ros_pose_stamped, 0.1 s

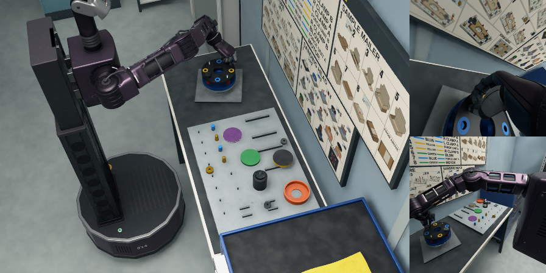R 567 105 114, 1 1 -100, 73 -68 0, 17, tips 11 24 104, 20 53 105, 5 54 104, -9 36 47, -18 36 43. Base. Camera 129 -1400 1577, 12 61 -78, 96 -28 -7
pose: {position: {x: 0.5672, y: 0.1050, z: 0.1136}, orientation: {x: -0.917, y: -0.398, z: -0.005, w: 0.002}}
gripper: {position: 0.0169}
thumb: {thumb_x: 0.0113, thumb_y: 0.0236, thumb_z: 0.1041}
index: {index_x: 0.0200, index_y: 0.0526, index_z: 0.1049}
middle: {middle_x: 0.0050, middle_y: 0.0537, middle_z: 0.1045}
ring: {ring_x: -0.0089, ring_y: 0.0362, ring_z: 0.0467}
little: {little_x: -0.0184, little_y: 0.0355, little_z: 0.0426}
base: {forward: 0.0000, left: 0.0000, turn_left: 0.000}

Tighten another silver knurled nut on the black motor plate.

pose: {position: {x: 0.5662, y: 0.1023, z: 0.1141}, orientation: {x: -0.938, y: -0.345, z: 0.002, w: 0.001}}
gripper: {position: 0.0019}
thumb: {thumb_x: 0.0221, thumb_y: 0.0527, thumb_z: 0.0911}
index: {index_x: 0.0173, index_y: 0.0394, index_z: 0.0999}
middle: {middle_x: 0.0046, middle_y: 0.0422, middle_z: 0.0993}
ring: {ring_x: -0.0091, ring_y: 0.0364, ring_z: 0.0464}
little: {little_x: -0.0179, little_y: 0.0351, little_z: 0.0426}
